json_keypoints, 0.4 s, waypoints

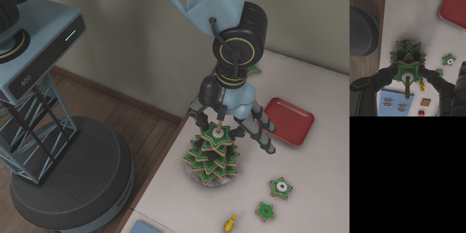R 699 11 181, 0 0 -100, 100 9 0, 48, tips 0 -36 176, 30 121 160, 0 35 178, -30 125 157. Camera 746 -380 759, -23 54 -81, 92 39 0
{"arm": {"points": [699.1, 11.3, 300.8, 665.0, 8.0, 180.9, 732.4, 14.2, 180.7], "thumb": [0.0, -35.8, 176.2], "index": [30.3, 121.1, 160.2], "middle": [0.0, 35.2, 178.3], "ring": [-30.3, 124.6, 156.8]}}

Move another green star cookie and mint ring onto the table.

{"arm": {"points": [699.2, 11.3, 300.7, 673.6, 8.7, 180.8, 724.0, 13.4, 180.7], "thumb": [0.0, -27.3, 174.1], "index": [30.3, 116.1, 164.2], "middle": [0.0, 19.4, 174.4], "ring": [-30.3, 116.6, 163.2]}}
